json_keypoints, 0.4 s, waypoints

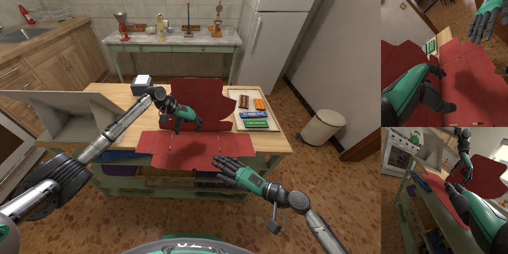R 322 -129 839, 20 43 -88, 64 62 45, 29, tips 55 104 74, 27 143 97, 4 153 102, -18 145 98, -40 122 85. L 519 32 914, 0 0 -100, -24 97 0, 73, tips 15 -3 125, 24 -91 126, 6 -91 125, -10 -40 65, -22 -39 59. Base. Head 2 45. Camera 99 3 1394, 68 3 -74, 4 -100 0
{"right": {"points": [297.7, -180.5, 944.9, 306.0, -144.9, 828.0, 337.6, -114.1, 850.0], "thumb": [55.0, 103.8, 74.5], "index": [26.9, 143.1, 96.7], "middle": [3.9, 153.3, 101.7], "ring": [-17.7, 144.9, 97.8], "little": [-40.2, 122.5, 85.2]}, "left": {"points": [518.7, 32.4, 1034.2, 507.2, 77.7, 914.2, 529.9, -12.8, 914.2], "thumb": [15.4, -2.9, 125.2], "index": [23.6, -91.2, 125.7], "middle": [6.2, -91.3, 125.3], "ring": [-9.9, -40.2, 65.0], "little": [-21.6, -39.2, 58.5]}, "base": [0.0, 0.0, 0.000], "head": [0.038, 0.785]}

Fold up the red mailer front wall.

{"right": {"points": [245.2, -161.3, 869.0, 258.9, -112.1, 757.6, 291.1, -85.5, 784.4], "thumb": [55.1, 103.8, 74.5], "index": [26.6, 142.8, 97.0], "ring": [-17.8, 145.0, 97.7], "little": [-40.0, 121.8, 85.8]}, "left": {"points": [528.8, 31.5, 990.3, 517.2, 80.0, 870.3, 540.6, -17.2, 870.4], "thumb": [15.4, 1.0, 124.0], "index": [23.7, -94.4, 125.6], "middle": [6.4, -94.1, 125.3], "ring": [-9.9, -40.2, 66.4], "little": [-21.5, -39.1, 60.0]}, "head": [0.035, 0.784]}
